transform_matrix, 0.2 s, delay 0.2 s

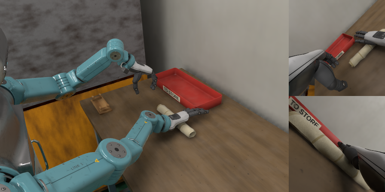R 700 92 850, 47 0 -88, 88 -1 47, 29, tips 56 104 75, 26 143 97, 4 153 102. L 611 281 984, -2 0 -100, -100 0 2, 58, tips 15 -10 124, 21 -83 125, 4 -83 125. Base. Camera 224 -611 1547, 33 78 -52, 89 -44 -9
right matrix: 0.011 0.884 0.467 0.700 1.000 -0.010 -0.004 0.092 0.001 0.467 -0.884 0.850; gripper: 0.029; thumb: 0.056 0.104 0.075; index: 0.026 0.143 0.097; middle: 0.004 0.153 0.102
left matrix: 0.001 -1.000 -0.023 0.611 -1.000 -0.001 -0.001 0.281 0.001 0.023 -1.000 0.984; gripper: 0.058; thumb: 0.015 -0.010 0.124; index: 0.021 -0.083 0.125; middle: 0.004 -0.083 0.125
base: 0.000 0.000 0.000

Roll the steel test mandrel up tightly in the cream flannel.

right matrix: 0.012 0.882 0.471 0.700 1.000 -0.009 -0.010 0.091 -0.005 0.471 -0.882 0.853; gripper: 0.030; thumb: 0.056 0.104 0.074
left matrix: -0.002 -1.000 -0.023 0.611 -1.000 0.002 -0.003 0.281 0.003 0.023 -1.000 0.984; index: 0.021 -0.084 0.125
